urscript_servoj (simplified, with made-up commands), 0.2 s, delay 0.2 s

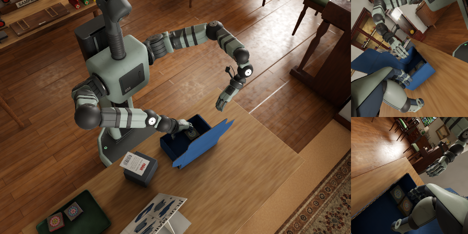R joints 131 24 52 110 20 -20 -77, 454 0 895, 9 -1 -100, 13 99 0, 68, tips 13 -1 105, 18 79 105, 3 79 105, -10 80 102. L joints 116 53 72 81 69 -50 -138, 494 247 919, 0 -9 -100, -2 100 -9, 44, tips 13 -10 104, 18 -68 105, 4 -67 105, -11 -68 102. Torso joints 605. Base. Camera 873 -478 2017, -37 39 -84, 71 70 1
right: servoj([2.2827, 0.4276, 0.9079, 1.9131, 0.3521, -0.3433, -1.3492])
right: rq_move(41)
right: set_thumb([0.013, -0.001, 0.105])
right: set_index([0.018, 0.079, 0.105])
right: set_middle([0.003, 0.079, 0.105])
right: set_ring([-0.010, 0.080, 0.102])
left: servoj([2.0311, 0.9180, 1.2629, 1.4100, 1.1962, -0.8773, -2.4057])
left: rq_move(115)
left: set_thumb([0.013, -0.010, 0.104])
left: set_index([0.018, -0.068, 0.105])
left: set_middle([0.004, -0.067, 0.105])
left: set_ring([-0.011, -0.068, 0.102])
set_torso([0.605])
set_base([0.000, 0.000, 0.0000])

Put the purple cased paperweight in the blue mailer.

right: servoj([2.4106, 0.7039, 0.7667, 2.0442, 0.3932, -0.4557, -1.5172])
right: rq_move(40)
right: set_thumb([0.012, -0.001, 0.105])
right: set_index([0.018, 0.080, 0.105])
right: set_middle([0.003, 0.080, 0.105])
left: servoj([2.0299, 0.9187, 1.2625, 1.4100, 1.1952, -0.8767, -2.4066])
left: set_ring([-0.011, -0.069, 0.102])
set_base([0.000, 0.000, 0.0002])
